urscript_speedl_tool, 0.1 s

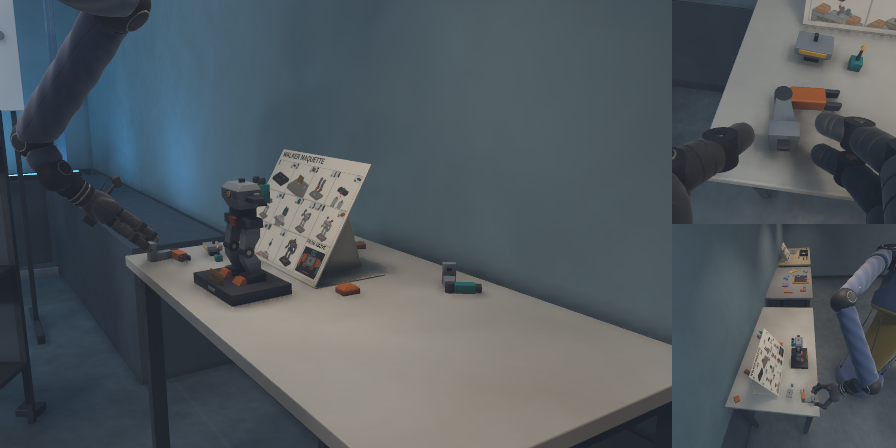R -488 375 1559, 59 68 44, 60 0 -80, 50, tips 0 -37 177, 15 36 178, -15 35 178. Base. Camera 437, 0 21 98, 100 0 0

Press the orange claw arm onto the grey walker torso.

speedl(in_tool([-0.036, 0.002, 0.074, 0.00, 0.00, 0.00]), a=5)
rq_move(171)
set_thumb([0.000, 0.000, 0.000])
set_index([0.000, 0.000, 0.000])
set_middle([0.000, 0.000, 0.000])
set_base([0.000, 0.000, 0.00])
